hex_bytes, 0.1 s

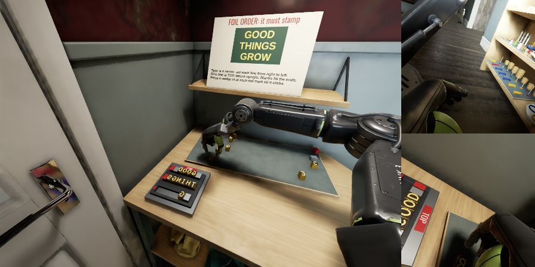R 45 378 496, 1 100 1, -80 0 59, 21, tips 15 21 124, 15 72 126, 6 43 74, -10 40 66, -22 39 60. L -307 897 -332, -18 56 -81, -96 7 26, 96, tips 15 12 123, 21 -106 124, 4 -106 125, -13 -107 122, -28 -104 102. Base. Head -26 31. Camera 1299, 0 51 86, 100 0 0

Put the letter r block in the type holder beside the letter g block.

7D280A83280C810879C6B800800800800800800800800800800800800800800800800800800800800800000800800800800800800800800800800800800800800800800800800800800
